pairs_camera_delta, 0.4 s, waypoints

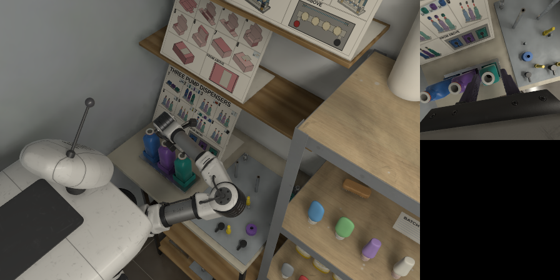R -99 41 1525, 24 44 87, 68 56 -47, 46. Base. Camera 1423, -1 -63 -78

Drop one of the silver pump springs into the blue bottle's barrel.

position x=+160 y=+21 z=+17 rotation rx=-1.2 ry=+2.8 rz=+0.9 grip=-12
